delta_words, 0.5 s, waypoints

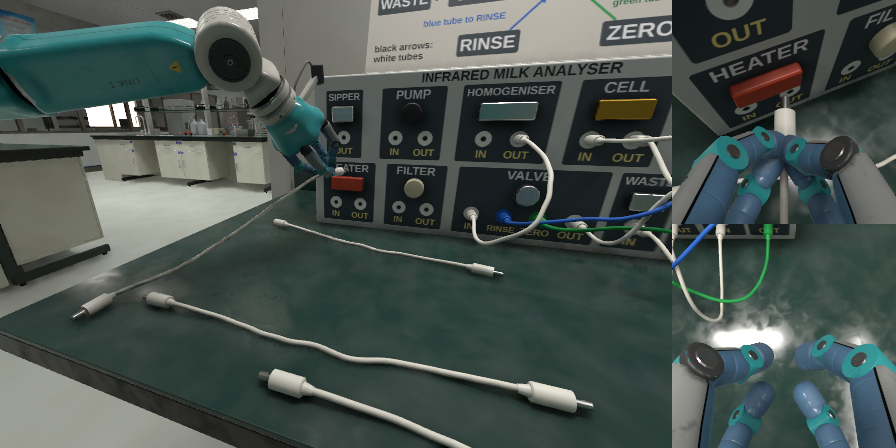R 469 -39 137, 19 82 54, 49 40 -77, 22, tips 0 -18 123, 18 0 123, 0 18 123, -18 0 123. L -13 60 473, 50 66 56, 84 -52 -13, 0, tips 0 4 122, 6 0 123, 0 -9 122, -10 0 122. Base. Head 19 19. Camera 191, 0 33 95, 100 0 0

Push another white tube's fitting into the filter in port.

R right 0 open 1t500500500i500500500m500500500r500500500 L right 82 down 49 near 26 tipaway 3 ccw 20 tipright 2t500480485i470500474m500528478r528500478 B500500500
